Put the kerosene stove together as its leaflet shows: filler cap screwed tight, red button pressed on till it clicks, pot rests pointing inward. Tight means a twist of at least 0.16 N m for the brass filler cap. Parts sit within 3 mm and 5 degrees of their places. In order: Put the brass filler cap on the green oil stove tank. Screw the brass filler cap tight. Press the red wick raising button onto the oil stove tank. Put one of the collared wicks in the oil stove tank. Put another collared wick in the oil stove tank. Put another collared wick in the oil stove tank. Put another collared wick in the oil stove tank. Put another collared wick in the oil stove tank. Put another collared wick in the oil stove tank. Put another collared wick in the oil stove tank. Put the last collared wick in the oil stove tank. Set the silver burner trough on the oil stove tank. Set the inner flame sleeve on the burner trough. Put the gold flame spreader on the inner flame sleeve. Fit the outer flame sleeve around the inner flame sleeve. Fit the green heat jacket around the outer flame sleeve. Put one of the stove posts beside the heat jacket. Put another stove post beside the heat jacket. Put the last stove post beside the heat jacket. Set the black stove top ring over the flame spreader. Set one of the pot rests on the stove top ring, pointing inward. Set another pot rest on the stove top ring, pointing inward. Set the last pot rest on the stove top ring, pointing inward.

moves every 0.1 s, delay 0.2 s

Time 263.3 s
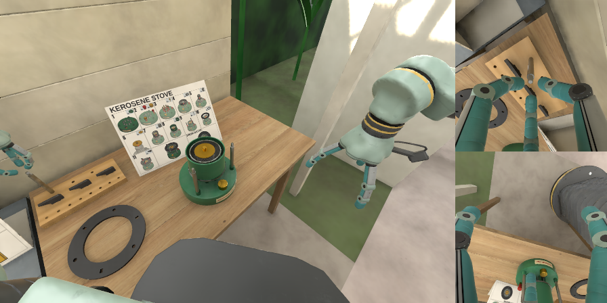C545 R573595323500600500415500448142t500418647i571540647m429541647e626537276 L330615350500600500433500574023t500519647i517490646m483491647e362551286

hold
hold
L502498498
hold
hold
hold
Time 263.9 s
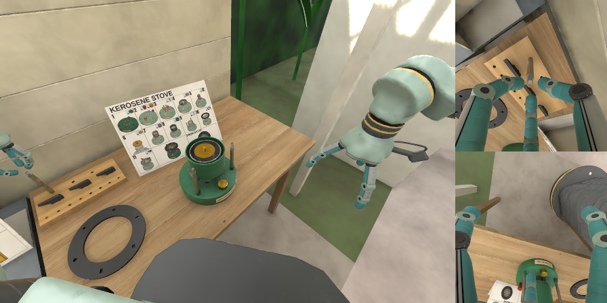C545 R573595323500600500415500448142t500418647i571540647m429540647e626537276 L331615350500600500433500574023t500519647i517490646m483491647e362551286

L501505498
L502512497
L502516497
L502515498
L501510498
hold
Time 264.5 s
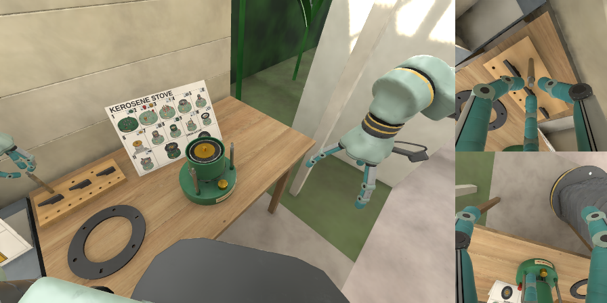C545 R572595323500600500415500448142t500418647i571540647m429541647e626537276 L331619349500600500433500574023t500519647i517490646m483491647e362552286

L501500499500500500500
Lt500496500i497502500m504502500
Lt500495500i496502500
Lt500495500i496502500m504502500
Lt500495500i496502500m505502500
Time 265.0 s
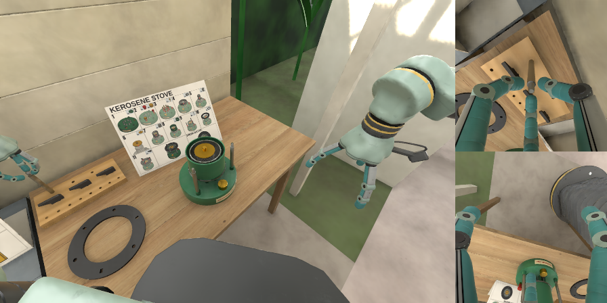C545 R573595323500600500415500448142t500418647i571540647m429541647e626537276 L331621349500600500433500574020t500518647i516491647m484491647e362553286

Lt500495500i496502500m504502500
Lt500495500i496503500m505503500
Lt500495500i496503500m505503500
Lt500499499i499501499m501501499
Lt500493496i491505495m508505494
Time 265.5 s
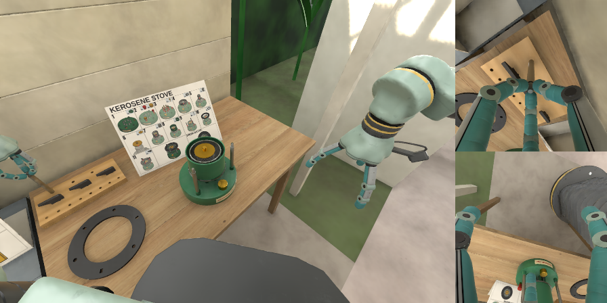C545 R573595323500600500415500448142t500418647i571540647m429541647e626537276 L331621349500600500433500574007t500511647i511494647m490494647e362553286

Lt500488492i484509489m516509489
Lt500484491i480511486m520512486
L501499498
Lm519511487
L501499498m519510487
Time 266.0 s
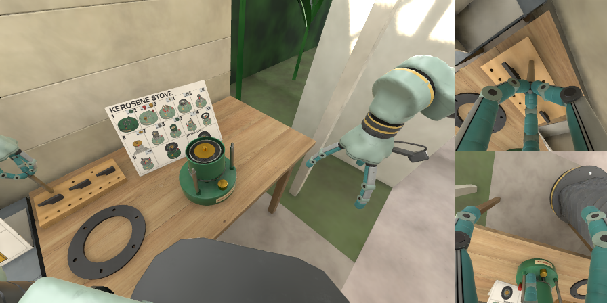C545 R573595323500600500415500448142t500418647i571540647m429541647e626537276 L331622349500600500433500574003t500509646i509495646m491495646e362553286

L501499499
hold
L501500499
hold
L501499498
L501492498
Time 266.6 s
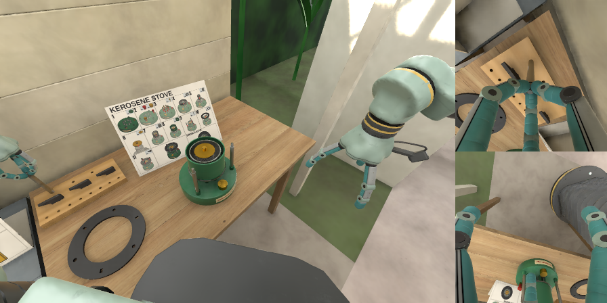C545 R572595323500600500415500448142t500418647i571540647m429541647e625537276 L331622350500600500433500574003t500508646i509495646m491495646e362553287

L502483499
L504468500
L508457502
L518455507e503484505
L529461514
L542474521
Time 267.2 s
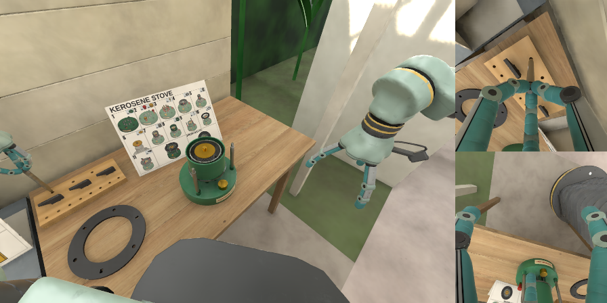C545 R573595323500600500415500448142t500418647i571540647m429540647e626537276 L332612350500600500433500574003t500508646i509495646m491495646e362550285

L551485526t500486492m520509487
L557492528
L560494528
L561494526
L562494524
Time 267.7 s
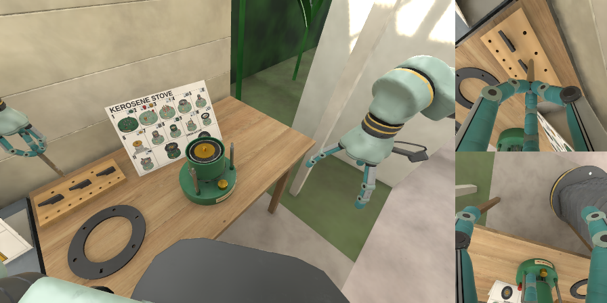C545 R573595323500600500415500448142t500418647i571540647m429541647e626537276 L351603360500600500433500574003t500508646i509495646m491495646e365546291

L563494522
L563494521
L563494520
L563494519
L564494517
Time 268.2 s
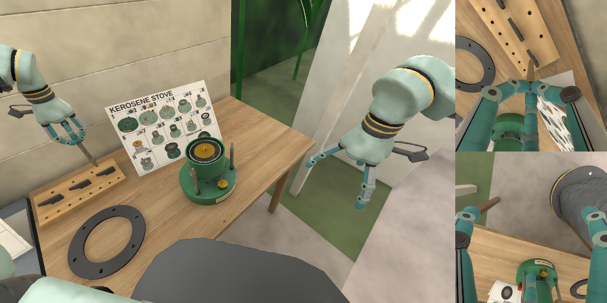C545 R572595323500600500415500448142t500418647i571540647m429541647e625537276 L377602370500600500433500574003t500508646i509495646m491495646e371543301

L565494516
L565494514e528493531
L565494513e530492530
L565494511
L566494509
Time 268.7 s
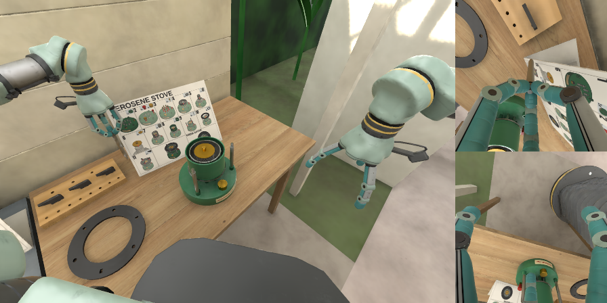C545 R572595322500600500415500448142t500418647i571540647m429541647e625537276 L405600377500600500433500574003t500508646i509495646m491495646e381540312

L566495507
L566495506
L566495505
L566494504
L565494502
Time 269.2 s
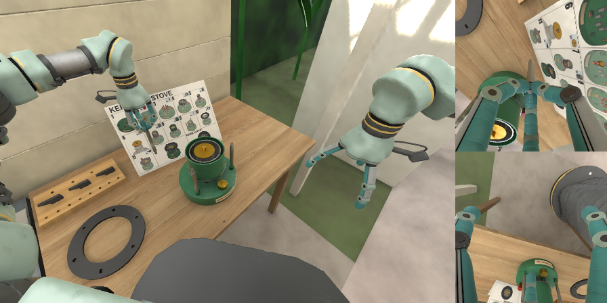C545 R572595322500600500415500448142t500418647i571540647m429541647e625537275 L433598381500600500433500574003t500508646i509495646m491495646e395538323

L562496501
L552504500
L539513499
L523518499
L511518499
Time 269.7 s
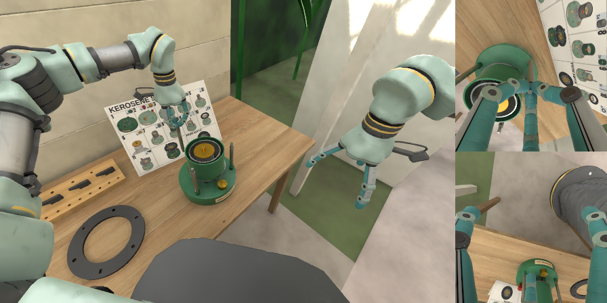C545 R572595322500600500415500448142t500418647i571540647m429541647e625537275 L458598382500600500433500574003t500508646i509495646m491495646e410539331

L503512499i480510486m520508487
hold
hold
hold
hold
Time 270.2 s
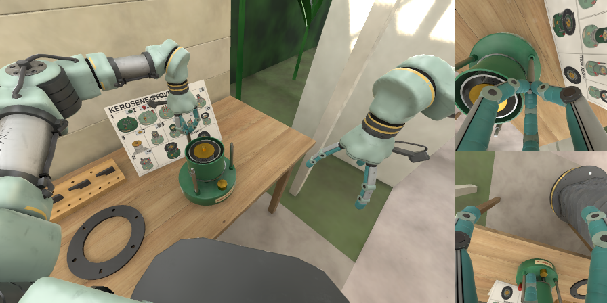C545 R572595322500600500415500448142t500418647i571540647m429541647e625537275 L463604382500600500433500574003t500508646i509495646m492494646e412542332

hold
L498499498
hold
L498499499
L499499499
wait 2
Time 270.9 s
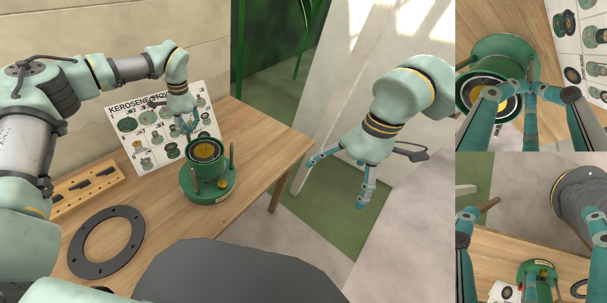C545 R572595322500600500415500448142t500418647i571540647m429541647e625537275 L463604382500600500433500574003t500508646i509495646m492494646e411542332

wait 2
L501499499
L501500499
hold
L500500499
L500501499i479509486m520509487
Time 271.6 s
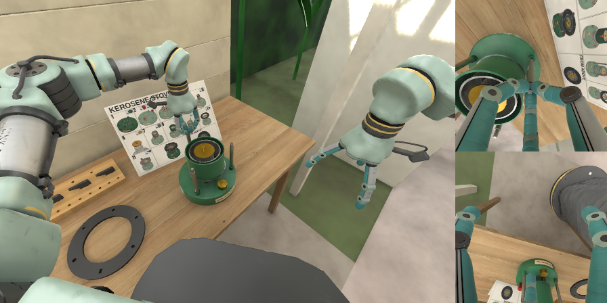C545 R572595322500600500415500448142t500418647i571540647m429541647e625537275 L463605382500600500433500574003t500508646i509495646m492494646e412542332

L500502499
L500503499
L499504498
L499505498
L499505498
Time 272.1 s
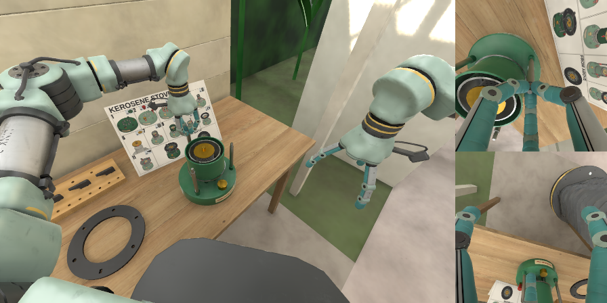C545 R572595322500600500415500448142t500418647i571540647m429541647e625537275 L463606382500600500433500574003t500508646i509494646m492494646e412543333

L500505499
L500505499
L500505499
L500504498
hold
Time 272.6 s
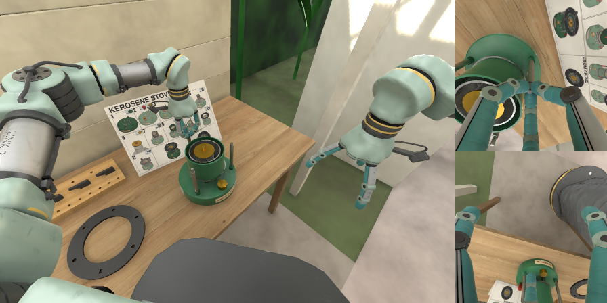C545 R572595322500600500415500448142t500418647i571540647m429541647e625537275 L463609382500600500433500574003t500508646i509494646m492494646e412545333

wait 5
L500500499
hold
hold
Lt500487493
hold
hold
Lt500490495i484507490m515507491
L499499499t500497498i494503497m505503497
Lt500501500i501500500m499500500
L499498499t500502500i502499500m498499500
Lt500503500i503498500m498498500
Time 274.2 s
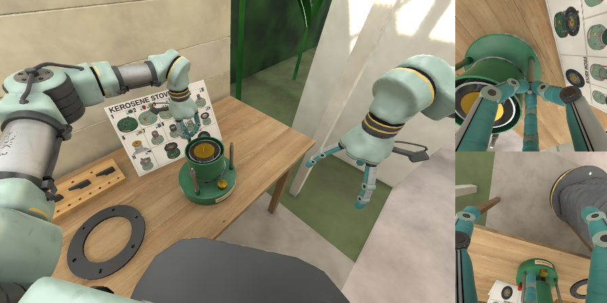C545 R572595322500600500415500448142t500418647i571540647m429541647e625537276 L463610383500600500433500574006t500509646i510494646m490494646e412545333

L500496498t500504500i503498500m497498500
L500492498t500507500i505497500m495497500
L500486498t500506500i504498500
L500479499
L500474499
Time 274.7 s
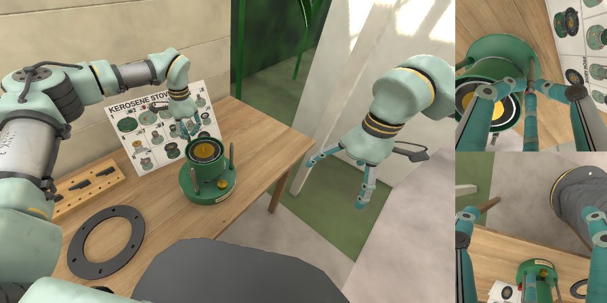C545 R572595322500600500415500448142t500418647i571540647m429540647e625537275 L463608382500600500433500574018t500517646i515491646m486491646e412544333

L500475499
L500482498t500501500
L500489499
Lm499500500
hold
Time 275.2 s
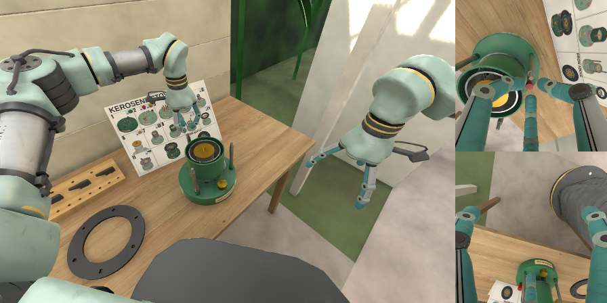C545 R572595322500600500415500448142t500418647i571540647m429541647e625537275 L463600382500600500433500574021t500519646i516490646m484490646e412539332

hold
Lt500501501i501500501
Lt500509503i508496503m492496503
Lt500529507i525486506m475485506
Lt500546504i542476503m457475503
Lt500548498i546473497m454474497
Lt500534494i533481494m467481494
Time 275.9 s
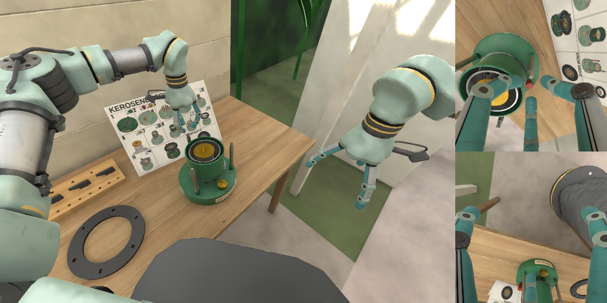C545 R572595322500600500415500448142t500418647i571540647m429541647e625537275 L463599382500600500433500574056t500537652i530483651m469482651e412539332

Lt500520495
Lt500510497
hold
hold
Lt500499500
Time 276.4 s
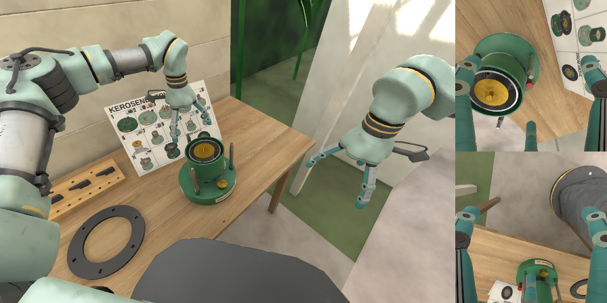C545 R572595322500600500415500448142t500418647i571540647m429541647e625537275 L463599382500600500433500574142t500583647i570460647m429459647e412539332

B500500505
B499499519
B499498537
L498499498500500500500 B499497552
B498497560
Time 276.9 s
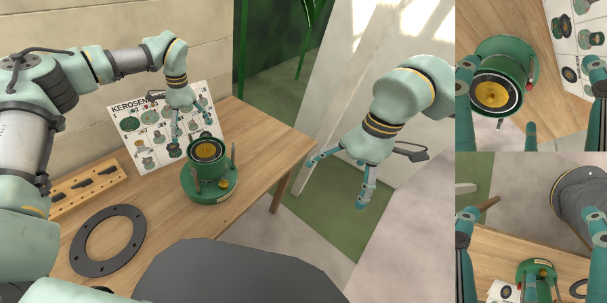C545 R572595322500600500415500448142t500418647i571540647m429540647e624537278 L463599382500600500433500574142t500582646i570459646m429459646e410539330

B498497563
B498497559
B498497549
B499498533
B500499516
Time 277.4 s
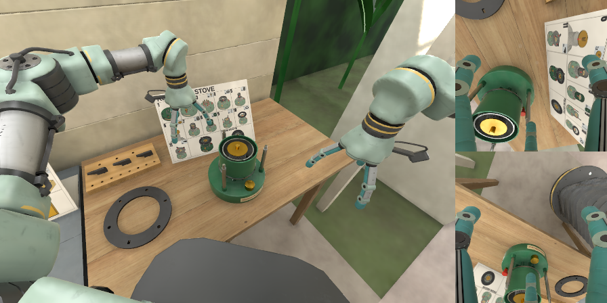C545 R572595322500600500415500448142t500418647i571540647m429540647e625537277 L463600382500600500433500574142t500582646i570459646m429459646e411539330

B501500512
B502501524
B504502541
B506503553
B507504561
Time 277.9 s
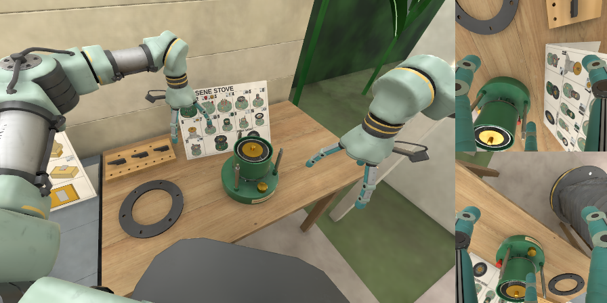C545 R572595323500600500415500448142t500418647i571540647m429540647e623537279 L463599383500600500433500574142t500582646i570459646m429459646e409539331

B506504562
B506503557
B505502545
B503501530
hold
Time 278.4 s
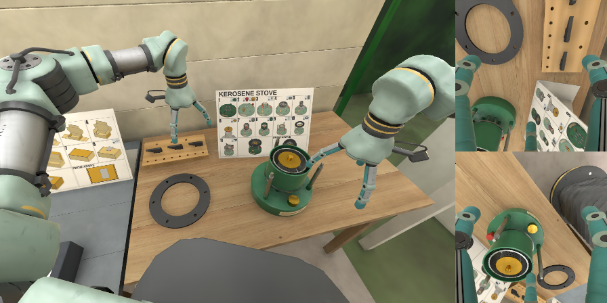C546 R572595322500600500415500448142t500418647i571540647m429541647e625537277 L463600382500600500433500574142t500582646i571459646m429459646e411539331

hold
hold
hold
hold
hold
